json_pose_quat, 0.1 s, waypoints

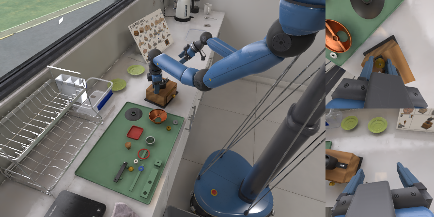R 621 -206 1002, 61 24 -75, 36 -93 0, 94. L 616 88 958, 0 0 -100, 74 -67 0, 36. Base. Camera 91 845 1737, 37 -59 -71, -84 -54 1
{"right": {"position": [0.621, -0.206, 1.002], "rotation": [0.064, -0.921, -0.170, -0.346], "gripper": 0.094}, "left": {"position": [0.616, 0.088, 0.958], "rotation": [0.000, -0.913, -0.407, 0.002], "gripper": 0.036}, "base": [0.000, 0.000, 0.000]}

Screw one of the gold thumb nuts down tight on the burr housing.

{"right": {"position": [0.622, -0.207, 1.003], "rotation": [0.063, -0.921, -0.166, -0.346]}, "left": {"position": [0.617, 0.087, 0.958], "rotation": [0.001, -0.916, -0.401, 0.002], "gripper": 0.030}, "base": [0.000, 0.000, -0.001]}
